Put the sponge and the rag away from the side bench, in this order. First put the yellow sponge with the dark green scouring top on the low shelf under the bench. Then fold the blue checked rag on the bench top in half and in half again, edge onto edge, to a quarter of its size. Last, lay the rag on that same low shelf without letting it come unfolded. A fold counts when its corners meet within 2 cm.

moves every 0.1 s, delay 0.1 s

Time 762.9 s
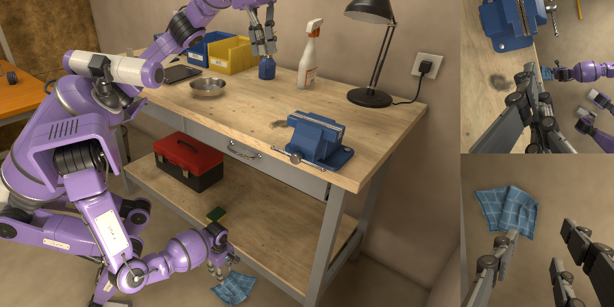C533 R492777452508599507427511432048e424700394 L521553457523595479433500426000e465552514

hold
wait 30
R500501500 L500501500
R499506500e501505499 L501507500e504508501
R499515500500500501500e502515499 L504519500e508519502
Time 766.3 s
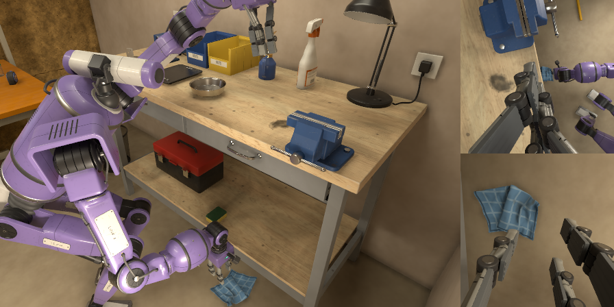C533 R492777452508599507427511432048e424700394 L521553457523595479433500426000e465552515

R499523500e502523499 L511532501500500502500e512529503
R500525500e501525499 L515540501499500503500e515533504
R501524500e500524499 L513538501499500503500e514532503
R501520500e500524499 L510532501500500502500e511529501
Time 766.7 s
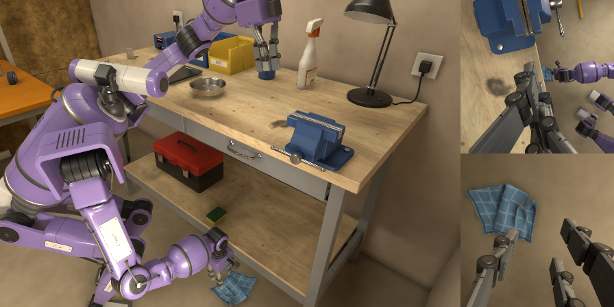C533 R491786452507600507427510432048e425708393 L525566457521595479433498426000e470564517

R501516500e500523498 L508526500500500502500e508524498
R501509500e500519496 L505516500e503516495
R501502500500500499500
hold
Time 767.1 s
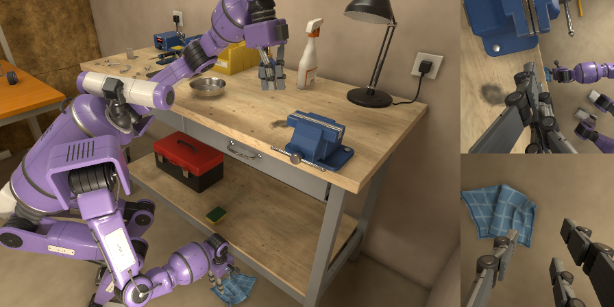C533 R492794452507599507427510432048e425718392 L529578458518596478433496426000e474575516

hold
hold
hold
hold
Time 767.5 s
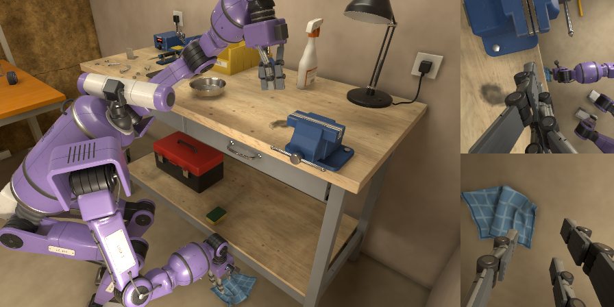C533 R492793452508599507427511432048e425718392 L529577458518596479433496426000e474575516

hold
hold
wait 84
R499508504 L497500492
R499517508499500501500 L493500483499500499500
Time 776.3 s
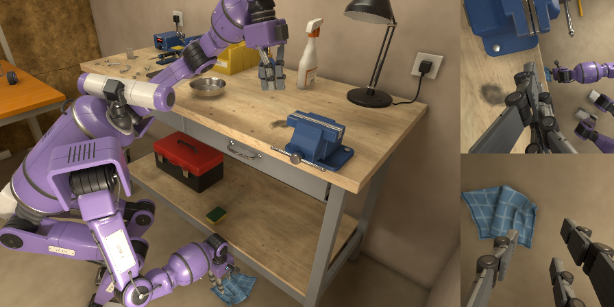C533 R492794452508599507427511432048e425718392 L529577457518596479433496426000e474575516

R498525512e512500510 L489500473497500499500
R498530515499499501500e514499511 L487500469497500499500
R498532515e513501516 L487499466497500498500
R497532517499499501500e514501517 L486499465496501498500
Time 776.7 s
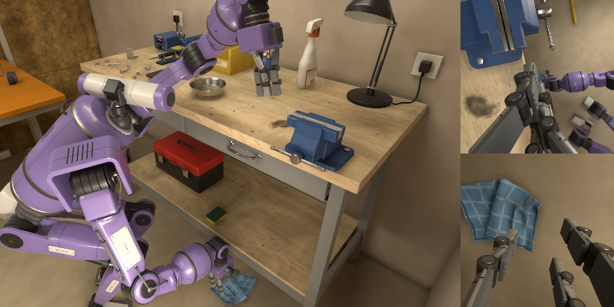C533 R491806458506600506427508432048e429719397 L524577445520595475433495426000e474575512

R497532516e516500519 L486499466496500499500e500504482
R498532516499499501500e517499521 L487500466497500499500e500505479
R498532515e517498524 L487500465497500499500e498504480
R498531516500499501503e516498526 L487499467496500499500e497503481
